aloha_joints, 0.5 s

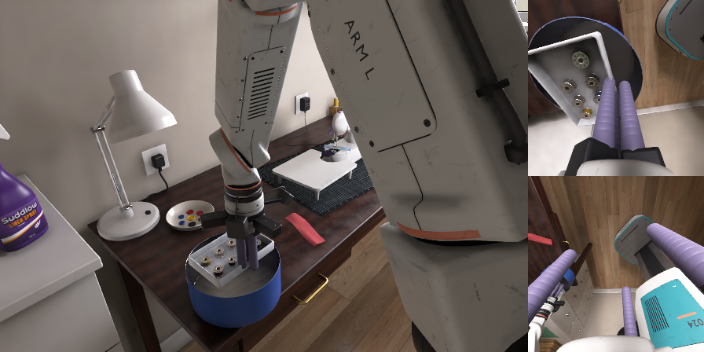R joints 138 34 76 112 97 109 -142, 431 -52 379, 0 0 -100, 0 -100 0, 116. L joints 158 17 -24 122 -2 -35 -56, 444 447 113, 0 0 -100, -71 -71 0, 9. Torso joints 655. Camera -68 402 585, 88 1 -48, -1 -100 -4
[2.756, 0.297, -0.423, 2.137, -0.032, -0.616, -0.971, 0.08, 2.417, 0.586, 1.335, 1.951, 1.691, 1.909, -2.478, 1.00, 0.655]

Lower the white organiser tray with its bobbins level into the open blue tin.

[2.693, 0.312, -0.415, 2.141, -0.063, -0.529, -0.985, 0.00, 2.417, 0.586, 1.335, 1.951, 1.691, 1.909, -2.478, 1.00, 0.655]
